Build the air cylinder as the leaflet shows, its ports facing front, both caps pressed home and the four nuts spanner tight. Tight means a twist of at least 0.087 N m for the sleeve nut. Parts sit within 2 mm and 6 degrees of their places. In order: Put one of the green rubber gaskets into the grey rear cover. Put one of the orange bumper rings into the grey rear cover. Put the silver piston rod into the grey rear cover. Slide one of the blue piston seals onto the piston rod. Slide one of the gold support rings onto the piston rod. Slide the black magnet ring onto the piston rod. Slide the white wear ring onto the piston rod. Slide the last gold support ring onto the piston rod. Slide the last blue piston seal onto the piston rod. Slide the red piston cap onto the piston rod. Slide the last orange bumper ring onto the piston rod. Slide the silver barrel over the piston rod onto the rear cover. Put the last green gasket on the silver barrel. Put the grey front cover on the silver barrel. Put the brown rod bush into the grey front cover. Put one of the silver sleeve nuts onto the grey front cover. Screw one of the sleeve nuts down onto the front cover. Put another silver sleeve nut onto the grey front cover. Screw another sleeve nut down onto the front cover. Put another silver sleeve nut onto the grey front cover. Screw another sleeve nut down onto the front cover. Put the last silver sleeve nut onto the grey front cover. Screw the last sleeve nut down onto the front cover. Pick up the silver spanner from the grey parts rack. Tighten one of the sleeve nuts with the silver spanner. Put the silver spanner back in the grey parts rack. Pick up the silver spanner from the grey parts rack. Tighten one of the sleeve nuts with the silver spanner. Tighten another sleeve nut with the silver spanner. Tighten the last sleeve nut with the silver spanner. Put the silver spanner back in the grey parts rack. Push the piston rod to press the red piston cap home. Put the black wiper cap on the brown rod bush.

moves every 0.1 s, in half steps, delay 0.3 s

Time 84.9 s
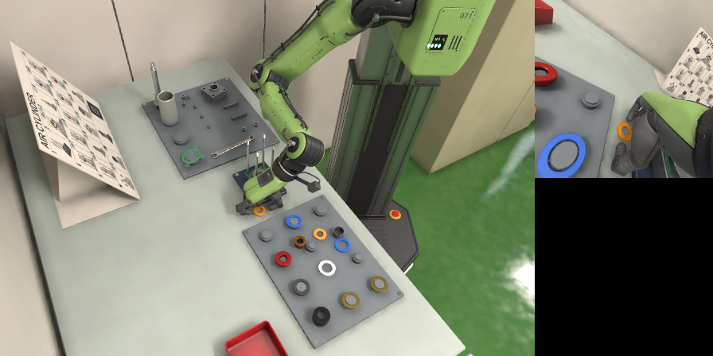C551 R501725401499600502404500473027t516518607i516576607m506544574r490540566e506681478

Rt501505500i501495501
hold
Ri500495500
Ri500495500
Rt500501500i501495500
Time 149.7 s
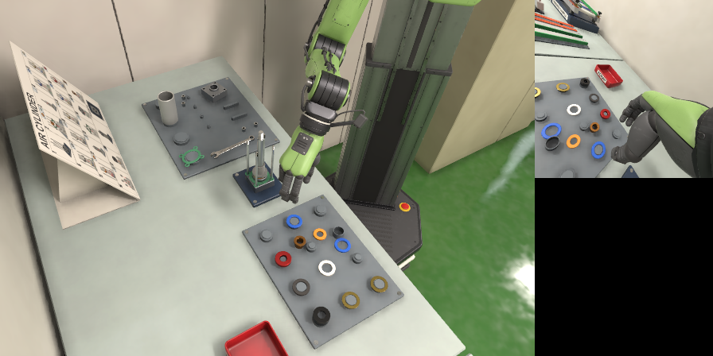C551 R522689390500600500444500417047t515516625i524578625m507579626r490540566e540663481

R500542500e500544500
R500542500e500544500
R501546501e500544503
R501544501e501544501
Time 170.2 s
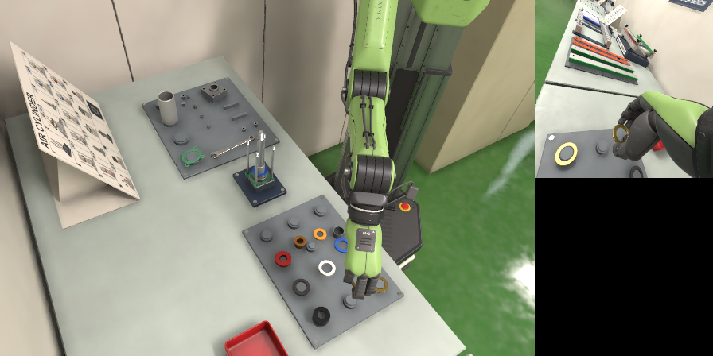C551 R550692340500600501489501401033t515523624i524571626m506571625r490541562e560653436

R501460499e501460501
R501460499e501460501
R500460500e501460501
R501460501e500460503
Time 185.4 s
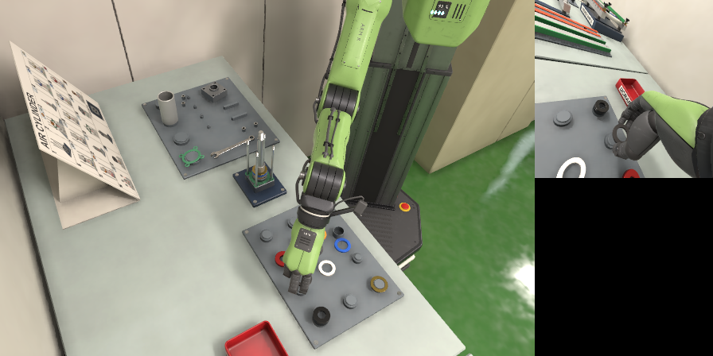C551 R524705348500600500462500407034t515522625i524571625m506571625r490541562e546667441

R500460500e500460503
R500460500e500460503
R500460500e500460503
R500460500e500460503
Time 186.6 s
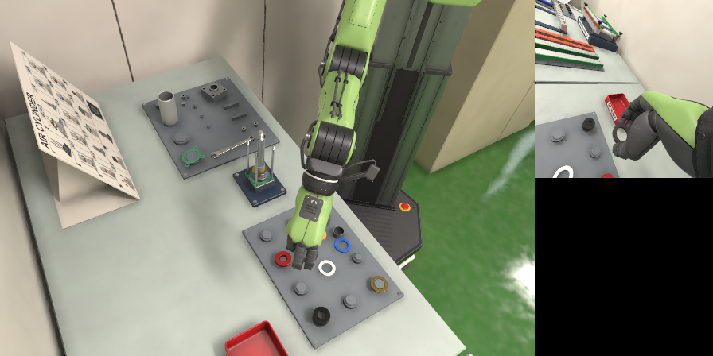C551 R524680348500600500462500407034t515522625i524571625m506571625r490541562e546642441

R500466500e500460503
R500474500e502464504
Re500478503
R503496500t499504499i500497500
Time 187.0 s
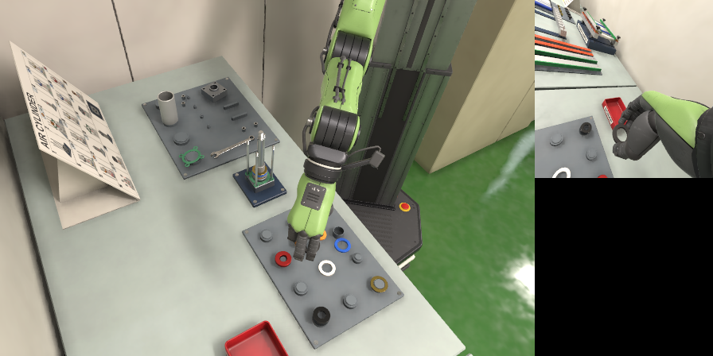C551 R524671348500600500462500407034t515522625i524571625m506571625r490541562e546633441

hold
hold
hold
R496496513499502501500
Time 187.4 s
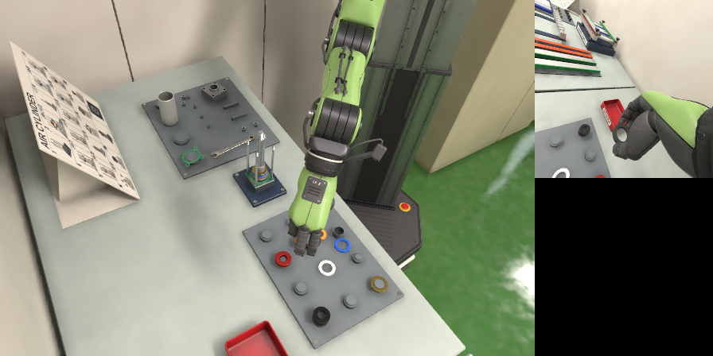C551 R524669348500600500462500407034t514522624i524571626m506571625r490541562e546630442

R492496527499504501500
R484498548500508500500
R481498561503512500500
R478500572503514500500
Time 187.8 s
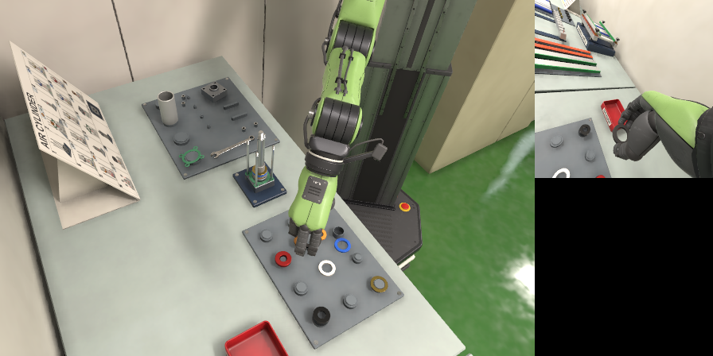C551 R524669348500600500462500407034t514522624i524571626m506571625r490541562e546631442

R476498578501516501500
R475498582500520500500
R475498582500522500500t502504499
R476500581500522500500
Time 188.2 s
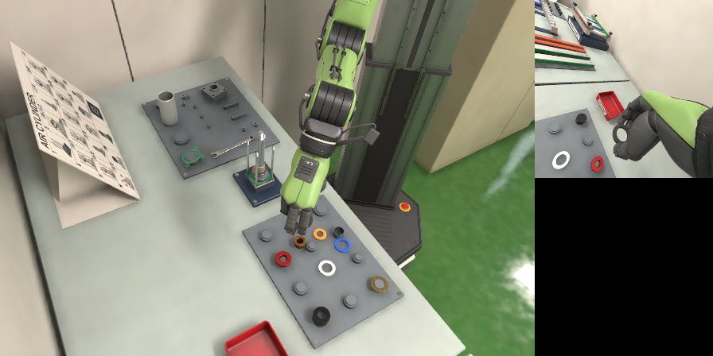C551 R520669360499600501455500411034t514522624i524571626m506571625r490541562e543637452

R476500578503522500500
R475500579503524500500
R473500578500524500500
R473500578500526500500
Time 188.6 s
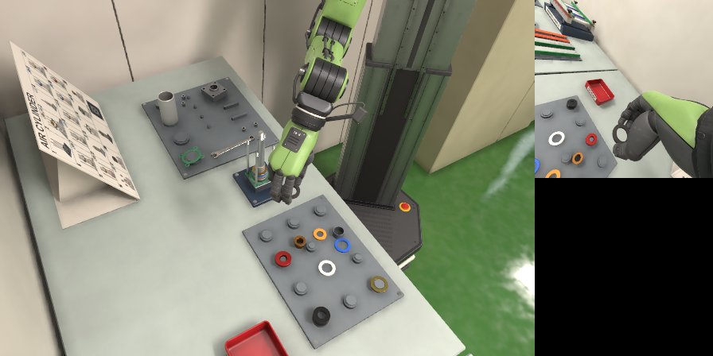C551 R514668380499600500441500420034t515522624i524571626m506571625r490541562e537643471

R475500579500526500500
R475502579503528500500
R474502576503530500500
R475502569500530500500
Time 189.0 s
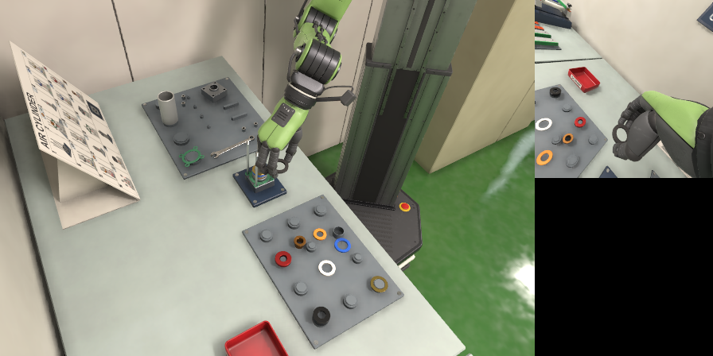C551 R510668394499600500429500430034t515522624i524571626m506571625r490541562e531643482

R478502566500530500500
R482502559501530499500
R486502552501526499500
R488502537500520500500
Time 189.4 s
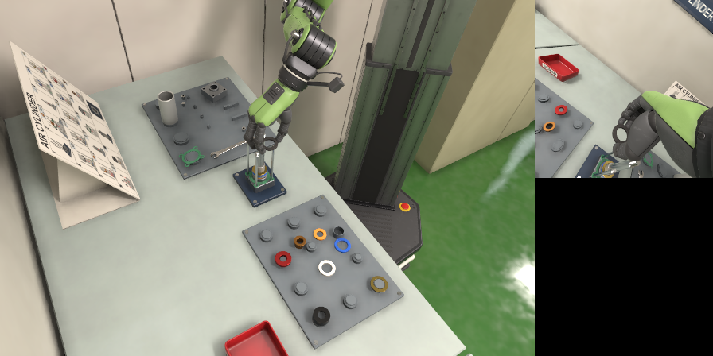C551 R504669411499600500414500449034t515522624i524571626m506571625r490541562e522639497

R490502526501514501500
hold
R499500504t499504499
R500500500500502500500
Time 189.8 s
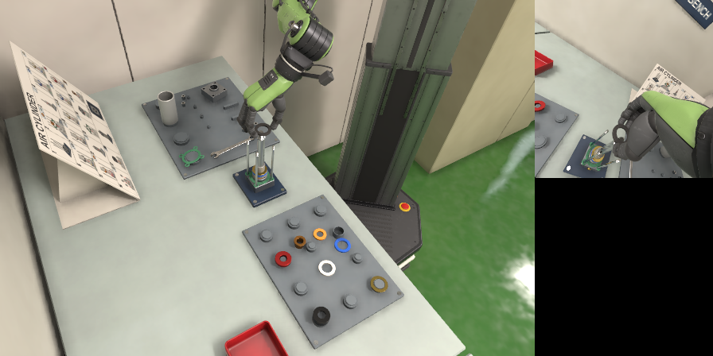C551 R501669421500600501407500463034t515522624i524571626m506571625r490541562e519637502

hold
hold
R500506500500496500500
R501514499500492500500
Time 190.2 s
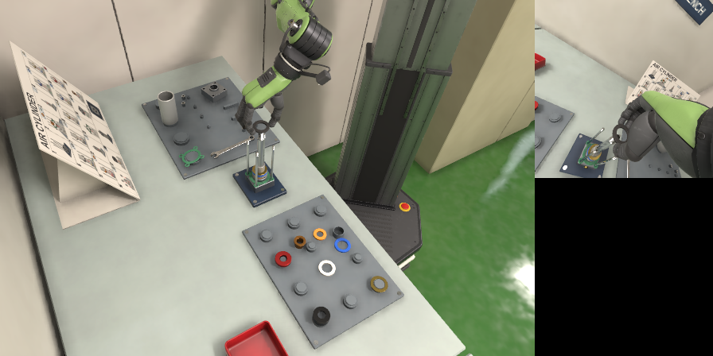C551 R500670422500600501406500467033t514522624i524571626m506571625r490541562e519636503

R503526500499486501500t501504500
R503534500497484500500
R501542501497482500500
R500544500500482500500
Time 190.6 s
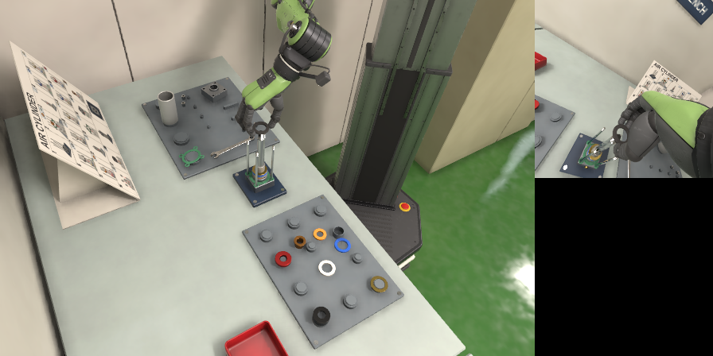C551 R501672422500600501407500464033t514522624i524571626m506571625r490541562e519636505

R500544500500482500500
R501540499499484499500
R503532500499488499500
R501522501500492500500
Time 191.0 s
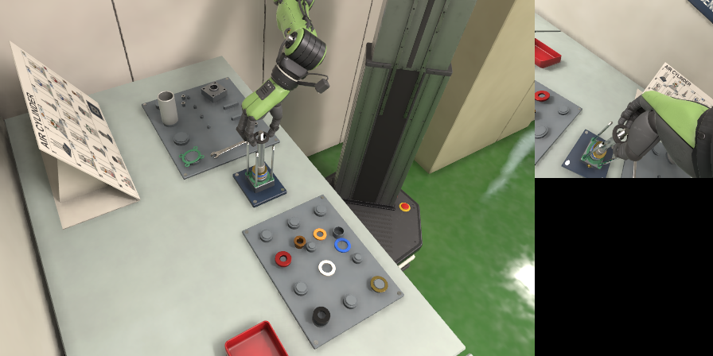C551 R500680422499600500412499452034t514522624i524571626m506571625r490541562e521637509

R500512500
R500504500
hold
hold
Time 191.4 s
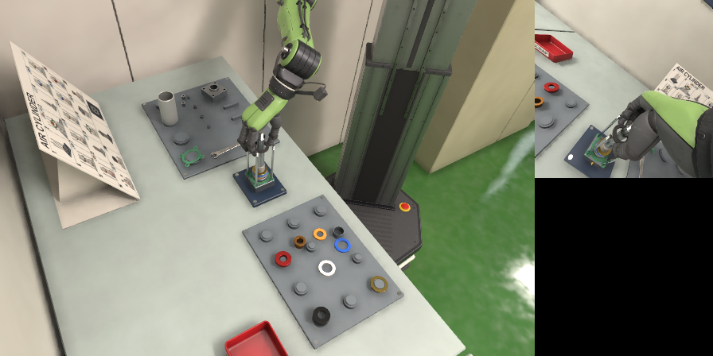C551 R501687422499600500416499445034t514522624i524571626m506571625r490541562e522637511

R500498500499498501500
R497496500
hold
R500498500
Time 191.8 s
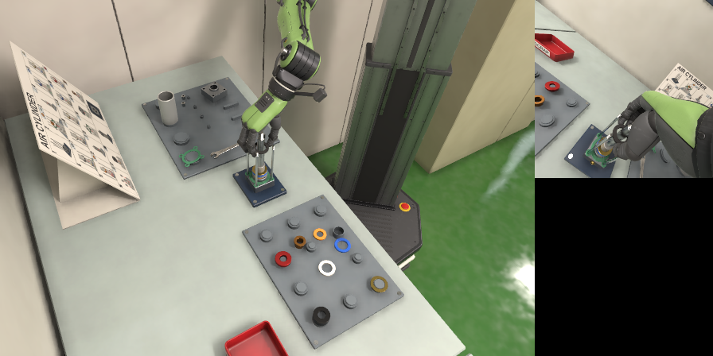C551 R501687422499600500417499445034t514522624i524571626m506571625r490541562e522637511

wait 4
Rt501502500i500499500m500499500
Rt501500500i500499500m500499500
Rt500499500i500502500m500502500
Rt499497500i500503500m500503500
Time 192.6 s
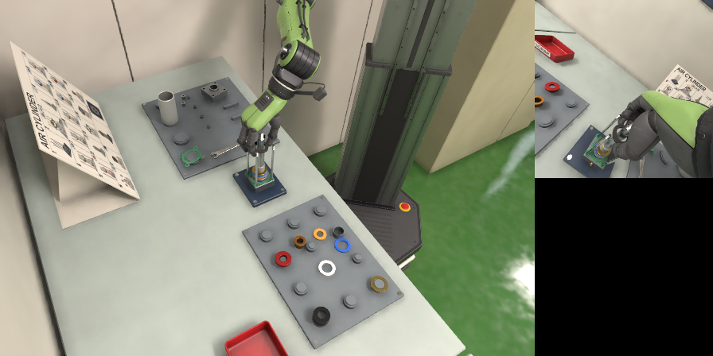C551 R500686422499600499417499444034t514522624i524571626m506571625r490541562e522637511

Ri500503500m500503500
Rt500499500i500503500r500500501
Rr500500502
Ri500500499r500500503
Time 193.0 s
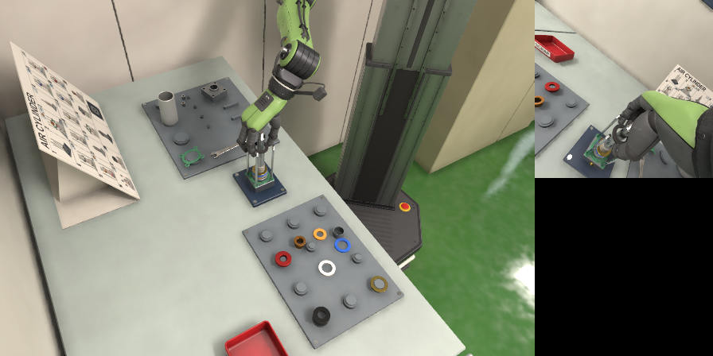C551 R500686422499600499417499444038t514520624i524573626m506573625r490541562e522637511

hold
Rr500500502
hold
hold
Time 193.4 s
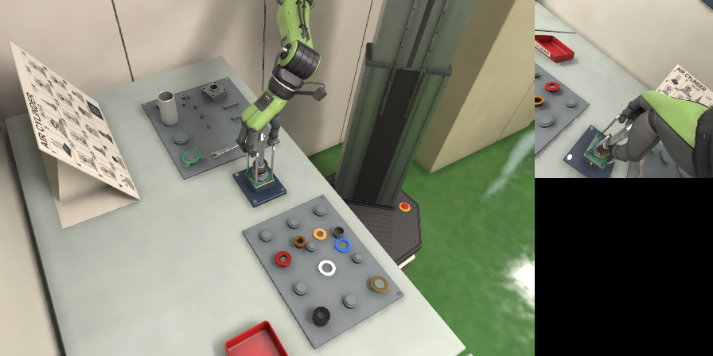C551 R500686422499600499417499444040t514519624i524574625m506574626r490541565e522637511

R500490500500504500500
R500476500500508500500
R501456499500516500500
R501444499500522500500
R501436499500524500500
R500438500500524500500
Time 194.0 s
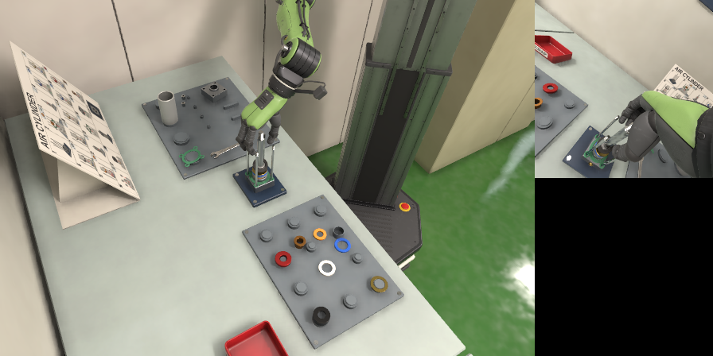C551 R500683422499600499415499448040t514519624i524574625m506574626r490541566e521636510

R500452500500520500500
R500468500500514500500
R500484500
hold
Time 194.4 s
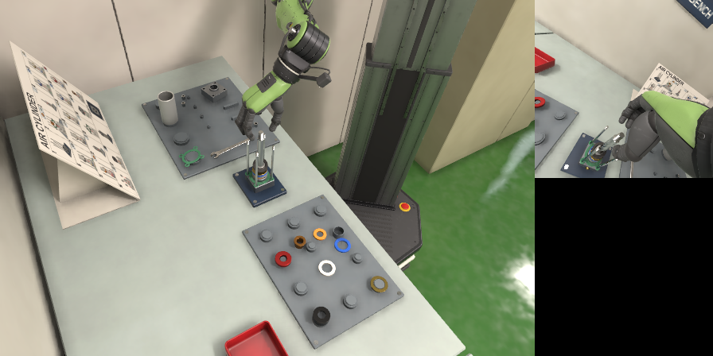C551 R501670422499600499407498463040t514519624i524574625m506574626r490541566e518636505

hold
hold
hold
hold
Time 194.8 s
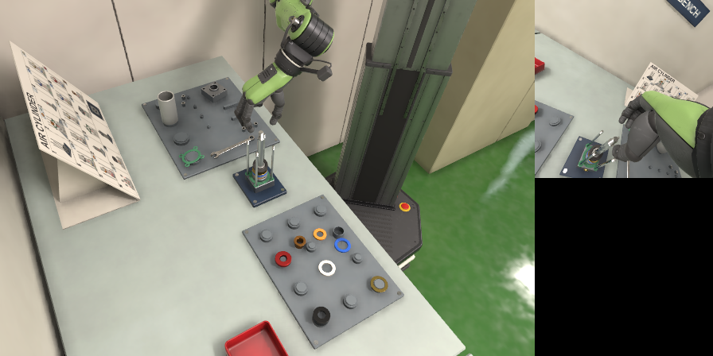C551 R501667422499600499406498467040t514519624i524574625m506574626r490541566e518636503

R500502500
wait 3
Rt505502500i500504501m500501500
Rt530516498i501519499m500512502r500499507
Rt549537485i502542492m500531502r499506531
Rt546556468i502558475m499563487r495546552
Rt518562457i501543477m498561477r494598527
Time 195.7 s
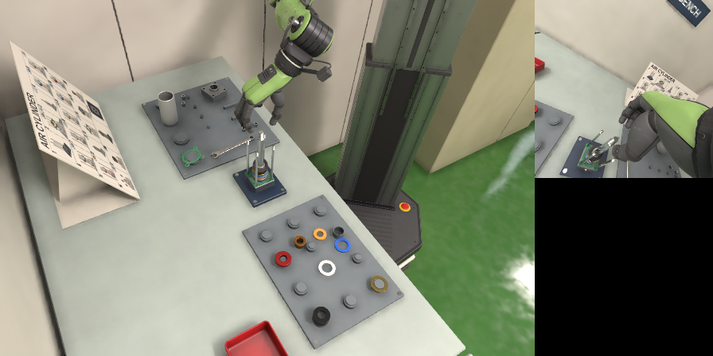C551 R500668422499600499406498467040t518521625i524577626m506575626r490540566e518636503

Rt491550462i500521485m498536482r494589501
Rt484528479i500509491m499512490
Rt490511492i501503497m500501499r499512491
Rt497498504i501494505m500476514r500493505
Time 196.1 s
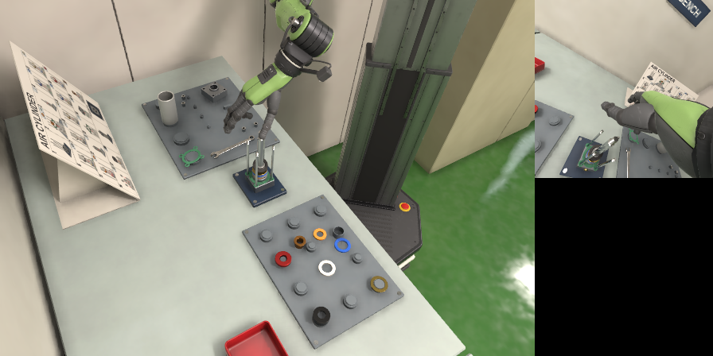C551 R500668422499600499406498467040t571585587i526637604m505643612r485612619e518636503

Rt495488514i502486513m500420512r503447517
Rt487481518i502474519m501398472r506406490
Rt479480516i502480513m501426444r506416451
Rt483488506m501474452r504457444
